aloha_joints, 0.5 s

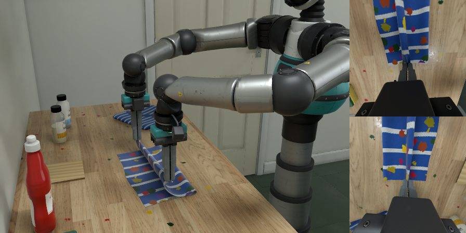R joints 80 34 -89 77 84 -84 -50, 489 -156 972, 0 1 -100, 100 5 0, 2. L joints 82 32 -92 84 84 -84 -34, 463 113 976, 0 0 -100, -100 -7 0, 2. Torso joints 331. Camera 685 864 1445, -28 -89 -37, -95 30 0
[1.436, 0.555, -1.600, 1.468, 1.470, -1.463, -0.585, 0.03, 1.402, 0.600, -1.545, 1.341, 1.459, -1.460, -0.879, 0.03, 0.331]

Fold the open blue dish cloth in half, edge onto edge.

[1.391, 0.485, -1.605, 1.284, 1.451, -1.417, -0.693, 0.05, 1.356, 0.493, -1.548, 1.130, 1.441, -1.408, -0.979, 0.00, 0.331]
